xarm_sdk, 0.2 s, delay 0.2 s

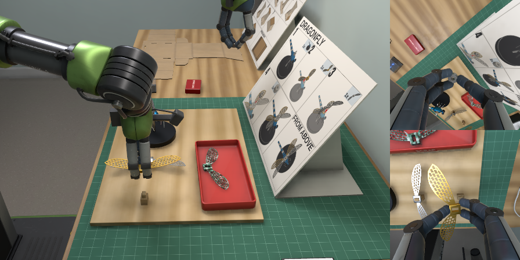R 486 -266 90, 0 0 -100, 5 -100 0, 15, tips 0 -16 144, 12 16 146, -12 15 146. L 714 103 211, 0 0 -100, 73 -69 0, 5, tips 0 11 144, 12 -13 146, -12 -9 145. Base. Camera 569 -835 544, 3 84 -54, 100 -4 0
right.set_servo_cartesian([486.2, -266.2, 90.2, 179.7, -0.2, 2.9])
right.set_gripper_position(99)
right.move_thumb(0.0, -16.1, 144.2)
right.move_index(11.5, 15.9, 146.4)
right.move_middle(-11.5, 15.5, 146.4)
left.set_servo_cartesian([714.2, 102.7, 210.5, -179.9, -0.1, 46.6])
left.set_gripper_position(33)
left.move_thumb(0.0, 10.9, 143.8)
left.move_index(11.5, -13.2, 145.7)
left.move_middle(-11.5, -9.0, 144.9)
base.move(0.0, 0.0, 0.0)

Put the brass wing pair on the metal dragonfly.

right.set_servo_cartesian([487.4, -231.2, 117.6, 178.9, 0.0, 8.0])
right.set_gripper_position(0)
right.move_thumb(0.0, -5.5, 140.0)
right.move_index(11.5, 6.0, 143.2)
right.move_middle(-11.5, 6.1, 142.9)
left.set_servo_cartesian([714.3, 102.9, 210.7, -179.9, -0.1, 46.6])
left.set_gripper_position(3)
left.move_thumb(0.0, -4.8, 136.1)
left.move_index(11.5, 3.8, 138.5)
left.move_middle(-11.5, -0.4, 140.9)
